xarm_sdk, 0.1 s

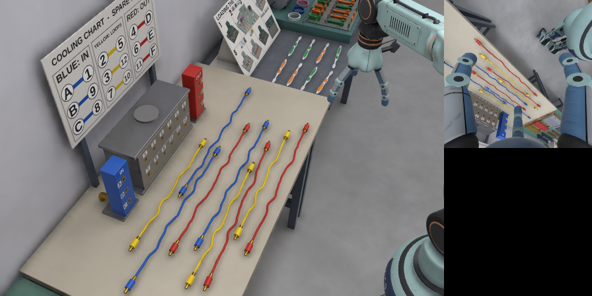R 203 -369 1217, 0 0 -100, 0 100 0, 142, tips 0 -82 147, 71 41 147, -71 41 147. Base. Camera 447 651 2014, 9 -69 -72, -99 -12 -1
arm.set_servo_cartesian([202.9, -368.7, 1217.2, -179.9, 0.1, -180.0])
arm.set_gripper_position(850)
arm.move_thumb(0.0, -81.8, 146.7)
arm.move_index(70.7, 40.7, 146.7)
arm.move_middle(-70.7, 40.7, 146.7)
base.move(0.0, 0.0, 0.0)

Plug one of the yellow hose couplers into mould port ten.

arm.set_servo_cartesian([203.4, -370.1, 1216.6, -180.0, 0.1, -180.0])
base.move(19.0, -28.1, -3.1)
